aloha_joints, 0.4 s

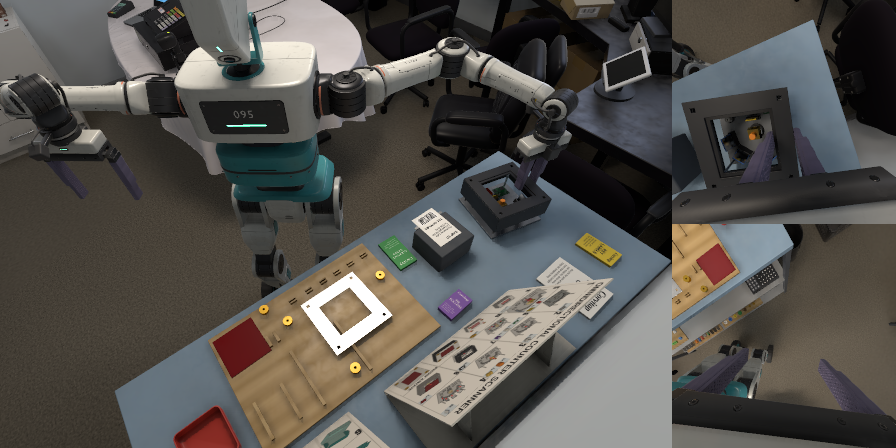R joints 124 68 -89 119 -62 111 -124, 329 -304 306, 0 0 -100, -1 -100 0, 128. L joints 89 125 -94 76 -88 85 -23, 72 745 91, 0 -1 -100, -44 90 -1, 35. Torso joints 400. Base. Camera 905 325 930, -62 -11 -78, -8 99 -7
[1.553, 2.174, -1.648, 1.320, -1.534, 1.488, -0.396, 0.27, 2.159, 1.195, -1.556, 2.079, -1.090, 1.944, -2.156, 1.00, 0.400, 0.000, 0.000, 0.000]

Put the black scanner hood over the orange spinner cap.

[1.561, 2.172, -1.678, 1.317, -1.528, 1.465, -0.400, 0.17, 2.159, 1.196, -1.556, 2.079, -1.090, 1.944, -2.157, 1.00, 0.400, 0.000, 0.000, 0.000]
